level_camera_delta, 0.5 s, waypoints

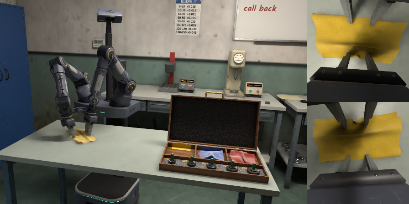R -501 618 1535, 16 98 11, 57 0 -82, 47. L -415 619 1593, -16 98 -11, -57 0 82, 46. Base. Camera 636, 1 24 97, 100 -3 0

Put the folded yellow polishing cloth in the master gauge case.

R499507500500500500497 L500508500500500500497 B500500500
